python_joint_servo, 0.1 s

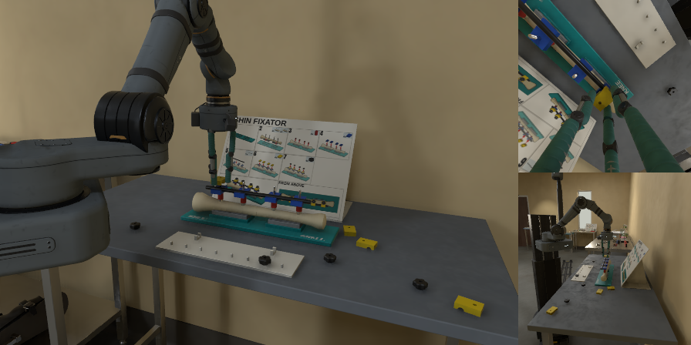R joints -5 -44 35 94 -16 59 -99, 476 313 976, 0 0 -100, -74 -67 0, 35. Torso joints 799. Base. Camera 109 -679 1273, 43 87 -26, 90 -44 2
arm.servo_j([-0.093, -0.761, 0.608, 1.646, -0.276, 1.036, -1.734])
arm.gripper.move(0.035)
torso.move(0.799)
base.move(0.000, 0.000, 0.000)

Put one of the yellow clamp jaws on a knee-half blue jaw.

arm.servo_j([-0.089, -0.765, 0.620, 1.654, -0.269, 1.013, -1.727])
arm.gripper.move(0.027)
